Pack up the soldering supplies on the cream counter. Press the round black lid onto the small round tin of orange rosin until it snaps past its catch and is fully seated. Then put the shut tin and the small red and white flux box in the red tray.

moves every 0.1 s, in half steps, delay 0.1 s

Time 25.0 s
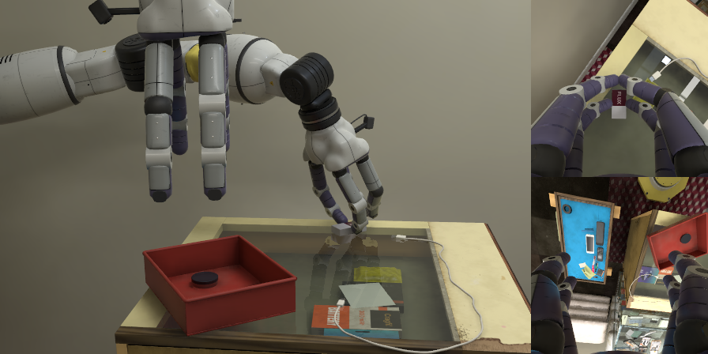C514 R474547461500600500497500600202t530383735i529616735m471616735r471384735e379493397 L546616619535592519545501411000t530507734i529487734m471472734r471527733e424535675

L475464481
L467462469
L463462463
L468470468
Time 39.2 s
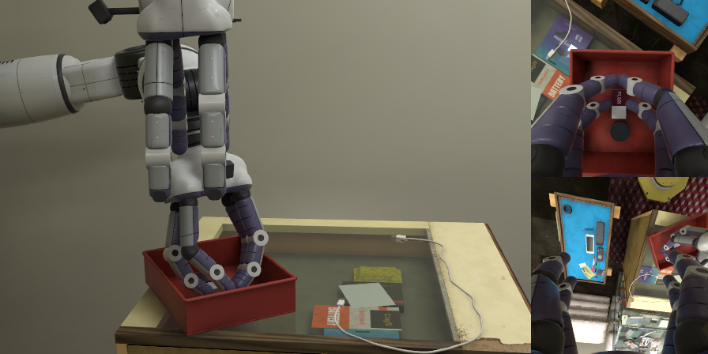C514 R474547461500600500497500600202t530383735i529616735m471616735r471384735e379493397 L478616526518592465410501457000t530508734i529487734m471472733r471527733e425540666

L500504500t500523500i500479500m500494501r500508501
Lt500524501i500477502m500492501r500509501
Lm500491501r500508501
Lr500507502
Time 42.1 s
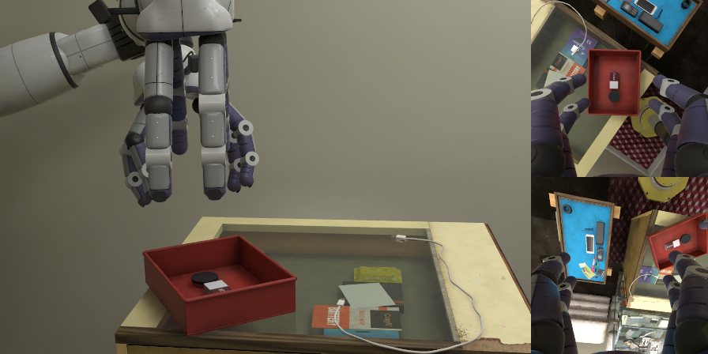C514 R474547461500600500497500600202t530383735i529616735m471616735r471384735e379493397 L466575538518592465410501457140t530583734i529418735m471418734r471582735e419517679

hold
hold
hold
hold
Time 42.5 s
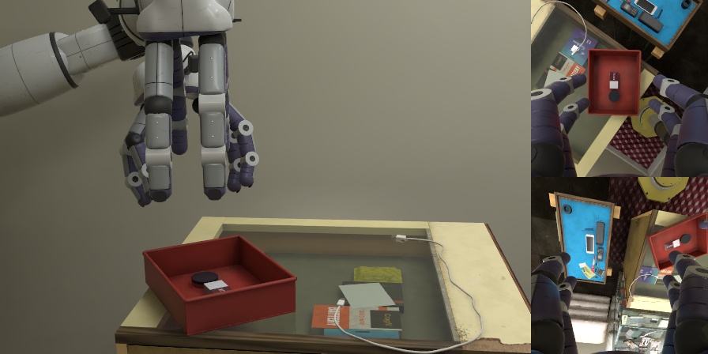C514 R474547461500600500497500600202t530383735i529616735m471616735r471384735e379493397 L466575538518592465410501457140t530583734i529418735m471418734r471582735e419517679

done
